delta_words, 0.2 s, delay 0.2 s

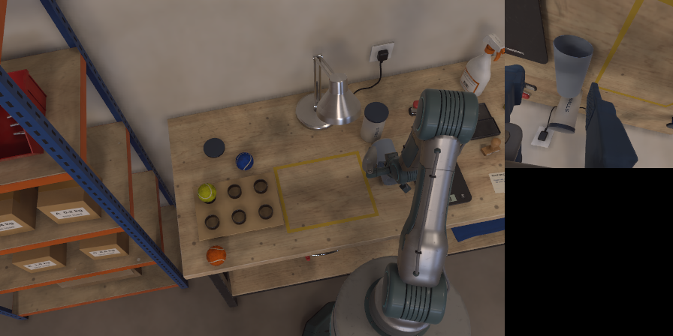R 313 1410 717, -8 87 49, -99 0 -17, 90. Camera 1531, -8 89 46, 100 9 0

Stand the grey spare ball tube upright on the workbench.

R down 10 tipaway 0
